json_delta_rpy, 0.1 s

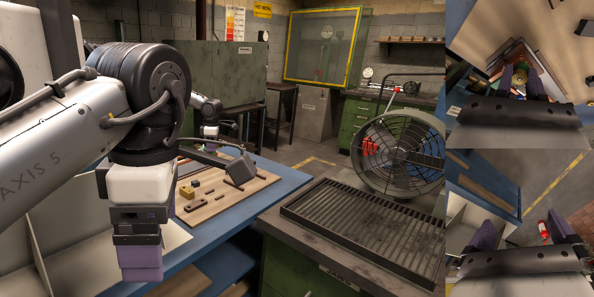R 347 -356 299, 0 0 -100, 0 -100 0, 94. L 424 477 82, 0 0 -100, -13 -99 0, 27. Base. Camera 411 -615 510, 5 93 -37, 100 -5 3

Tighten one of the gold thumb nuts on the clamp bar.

{"left": {"rotation": {"roll": 0.0, "pitch": -0.1, "yaw": 0.0}, "grip": 0.44}}
